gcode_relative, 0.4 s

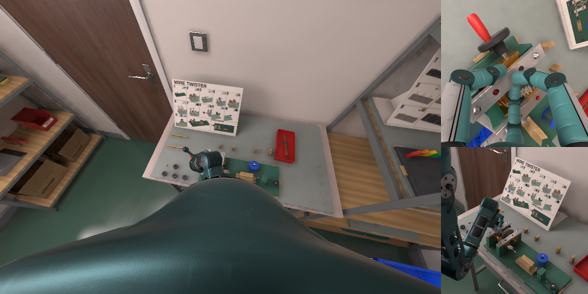R 418 101 121, 53 -7 -85, 30 -92 26, 14, tips 0 -21 152, 4 2 145, -17 10 152. Base. Camera 97 5 824, 50 3 -87, 7 -100 0

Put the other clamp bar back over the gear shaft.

G91 G1 X0.1 Y0.0 Z-9.2 A0.0 B0.0 C0.0 S0.0
